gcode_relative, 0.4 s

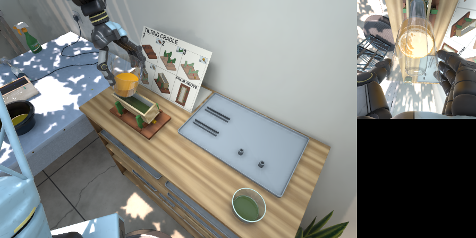R 652 -207 286, -26 -20 -94, 60 -80 0, 109, tips 0 -71 176, 30 56 178, 0 62 178, -30 59 178. Base. Camera -10 -266 756, 62 -13 -78, -25 -97 -4

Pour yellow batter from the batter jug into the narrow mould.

G91 G1 X45.1 Y28.2 Z-5.2 A4.5 B-5.8 C-0.8 S94.4
